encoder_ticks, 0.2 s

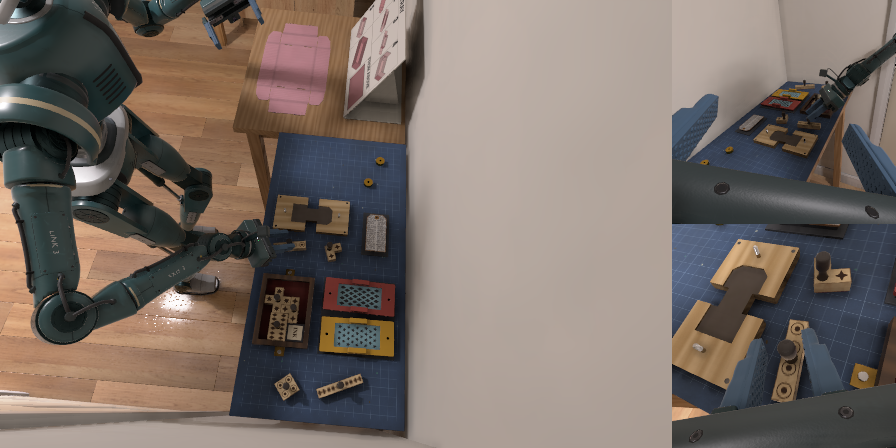R joints 19 73 -57 114 12 -23 -123, 458 -291 61, 73 29 -62, 37 -93 0, 32. L joints 0 36 13 131 -73 64 -63, 374 155 332, 34 -94 -7, -89 -29 -34, 110. Torso joints 445. Base. Camera 503 -697 1016, 8 42 -90, 99 -9 5
2267,2877,1405,3346,2186,1792,646,32,2045,2452,2191,3536,1223,2778,1331,110,445,0,0,2048

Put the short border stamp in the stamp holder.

2258,2856,1405,3322,2165,1799,649,32,2045,2452,2191,3536,1223,2778,1331,110,445,0,0,2048
